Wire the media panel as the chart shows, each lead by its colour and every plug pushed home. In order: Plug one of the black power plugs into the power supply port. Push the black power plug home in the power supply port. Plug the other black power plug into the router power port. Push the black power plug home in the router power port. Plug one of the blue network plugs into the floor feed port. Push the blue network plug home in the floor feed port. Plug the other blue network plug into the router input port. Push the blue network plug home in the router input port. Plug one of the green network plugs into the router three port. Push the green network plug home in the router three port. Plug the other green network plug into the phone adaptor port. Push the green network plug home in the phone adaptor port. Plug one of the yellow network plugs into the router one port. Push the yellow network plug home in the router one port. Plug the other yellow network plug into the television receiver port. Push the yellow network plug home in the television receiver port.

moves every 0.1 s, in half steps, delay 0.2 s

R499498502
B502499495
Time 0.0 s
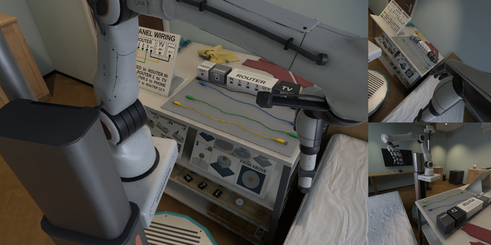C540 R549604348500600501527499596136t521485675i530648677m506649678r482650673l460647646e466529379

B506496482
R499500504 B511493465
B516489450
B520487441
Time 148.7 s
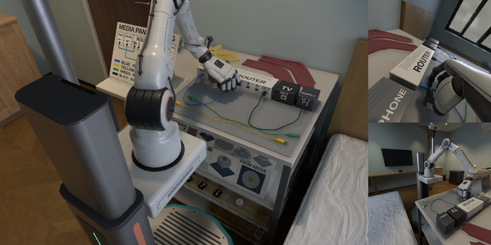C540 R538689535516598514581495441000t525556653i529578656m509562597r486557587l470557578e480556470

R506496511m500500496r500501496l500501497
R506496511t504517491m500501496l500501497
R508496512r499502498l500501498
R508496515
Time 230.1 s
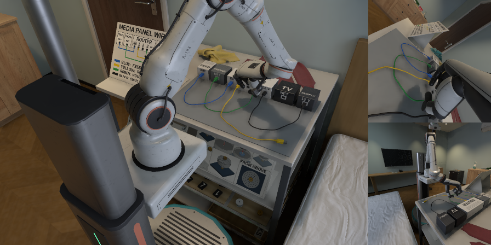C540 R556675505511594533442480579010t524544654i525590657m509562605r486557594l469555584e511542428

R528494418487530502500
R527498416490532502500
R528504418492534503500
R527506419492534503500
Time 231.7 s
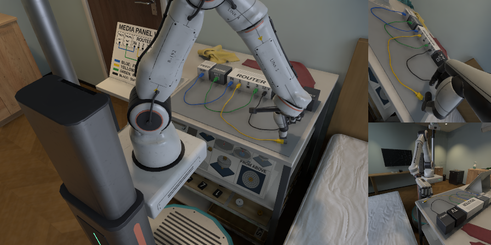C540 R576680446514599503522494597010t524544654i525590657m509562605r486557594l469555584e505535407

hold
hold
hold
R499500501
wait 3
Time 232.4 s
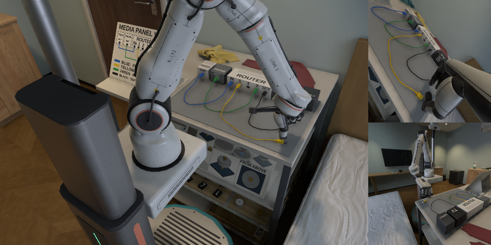C540 R576681446514599502522495597010t524544654i525590657m509562605r486557594l469555584e505535407

R497510497500504500500
R494522492500508500500
R492530490500510500500
R491534492500512500500
R493534493500510500500
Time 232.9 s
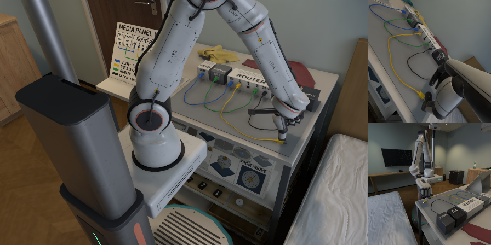C540 R575685445514599502527495596010t524544654i525590657m509562605r486557594l469555584e507536407

R497530494
R500524497
R500522500
R499518499
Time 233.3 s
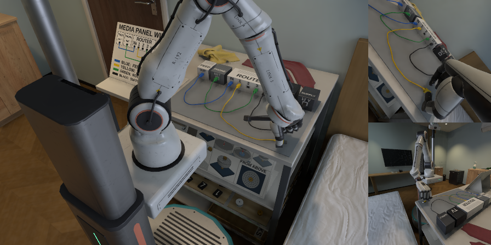C540 R575692444514599501531495595010t524544654i525590657m509562605r486557594l469555584e512539407

R497512500
R497506500
hold
Rt500500501
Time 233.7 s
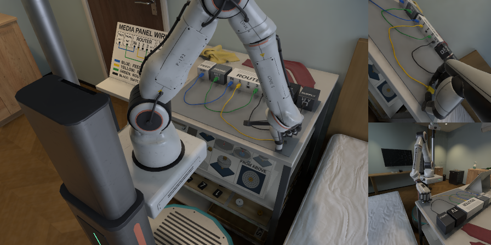C540 R575694444514599501531494595010t524544654i525589656m509562605r486557594l469555584e514540407

Ri500499501
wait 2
Rt500504500i501495500
hold
Rt500504500i500495500
Ri500496501
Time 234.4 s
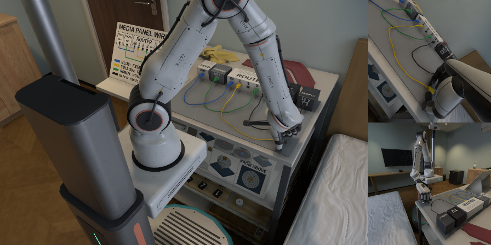C540 R575694444514599501531494595005t524547654i526585656m509562605r486557594l469555584e514540407

Rt500502501i500496501
Rt500502501i500496501
Rt500499500i500499500
Rt500502499i500498499m500500497r500501496l501501497
Rm500499495r500500496l501501496
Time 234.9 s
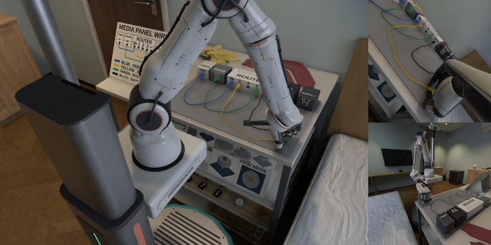C540 R575694444514599501531494595001t524549654i526582656m509562604r486557593l470555584e514540407

Rt501503499i501497499r500500496
Rm500500495r500500496l501501496
hold
Rm500500496r500501496l500501497
Rm500500496r500501496l500501497
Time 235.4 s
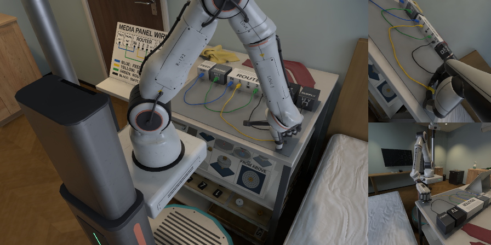C540 R575694444514599501531494595000t524550654i526581655m509562598r486557588l470557579e514540407

hold
Rm500501497r499501497l500501498
hold
R499500499m500501498r499502498
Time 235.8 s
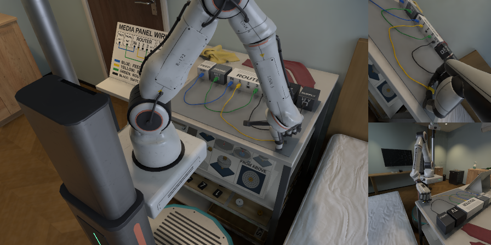C540 R575694444514599501531494595001t525550654i526581655m509562593r486558583l469558575e514540407

R499494499
R497488500
R499482501
R500480500i500498500m500500501
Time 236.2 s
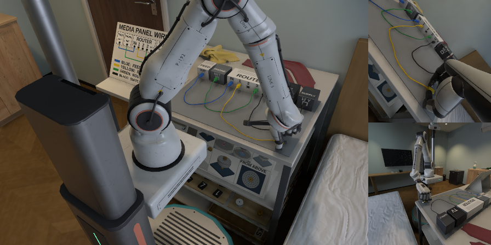C540 R575693443514599501531495595001t525550654i526581656m509563591r485560582l469559574e513540407

R500480500t500502500m500500503r500500502l501499501
R499480499500502500500r500499503l501499502
R499480499m500499503l501499502
R500482500r500500502l501499502
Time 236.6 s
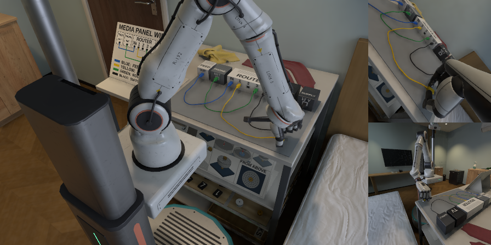C540 R575689444515599501532495595001t525550655i526582657m509563594r486559583l469558576e510537407

R497488500
R497492500
hold
R500498500
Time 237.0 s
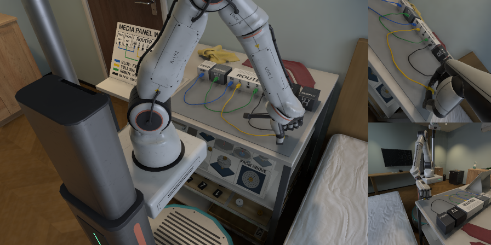C540 R575686443515599501532495595001t525550655i526582657m509562596r486559585l470557578e507536407

hold
hold
R502492507500494500500t500503498i500497498
R508482518500486500500m500501498r500501498l500501498
R513472530500480500500t501504498i501496498m500501497r500501497l500501497
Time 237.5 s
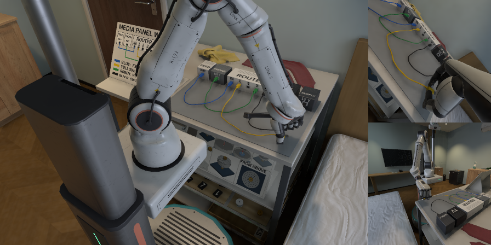C540 R575686444514599501530495595001t525550654i526581657m509562596r486559585l470557578e507536407

R519466539500474500500t501505499m500501497r500501496
R522464547500468500500i501495498m500501497r500501497l500501498
R523464553501466501500t501506498i501494498m500501497r500501497l500501498
R518470551501466501500t501507497i501493497
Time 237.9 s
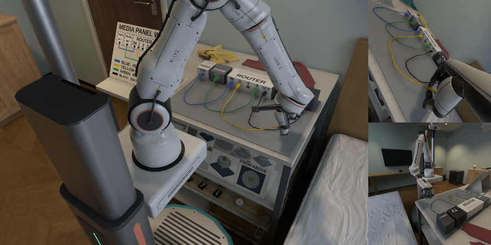C540 R579679452514599503511495599001t525550654i526581656m509563592r486560582l469558574e508536409

R515480549501466501500t501508497i501492497
R511490545503464500500t501509496i501492496m500500499
R508496542503464500500r499501499
R504500541501466501500
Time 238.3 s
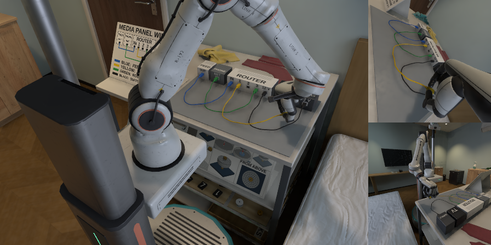C540 R582675463512599507484495599000t525550654i526580656m510564590r486561580l469559573e513540413

R501500541501466501500l500500499
R499500540500466500500
R498500541500466500500
R499504543501466501500
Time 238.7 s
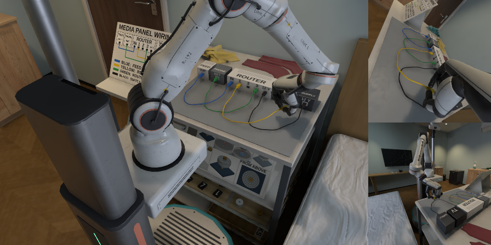C540 R583675473509599510456495589000t525551654i526580656m510564589r485561579l468559572e519545419

R502506545503466500500
R504508547503466500500
R505510548500466500500
R507526549500466500500
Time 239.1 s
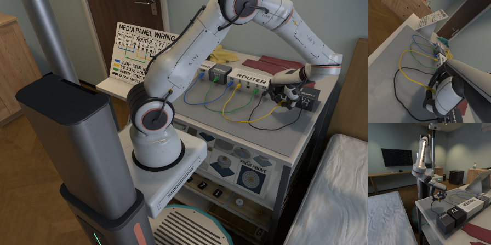C540 R583676482507599513436494577000t525551654i526580656m510564589r485561579l468559572e526553425

R507542549500466500500
R512544546500474500500
R519532541501484499500
R520520532501492499500
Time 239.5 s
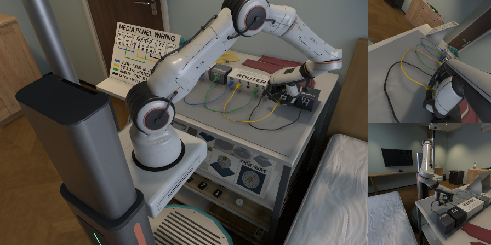C540 R585684493503599513419494559000t525551654i526580656m510564589r485561579l468559572e533566434

R514514523
R506508511
Rt501507497i501493497
Rt501506497i501494497
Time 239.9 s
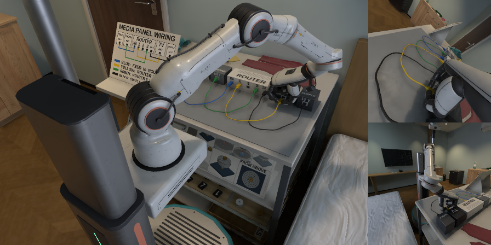C540 R589688498502599514417494556000t525551654i526580656m510564589r485561579l468559572e536574438

R499496499
Rt501504498i501497498
Rt501504499l501500501
Rm500500501r500500501
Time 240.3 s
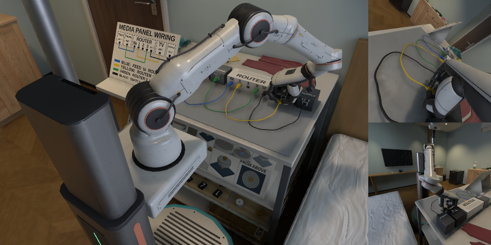C540 R589688498503599514417494556001t525550654i526581656m510564589r485561579l468559572e536573438

hold
hold
R501496501
R503496503
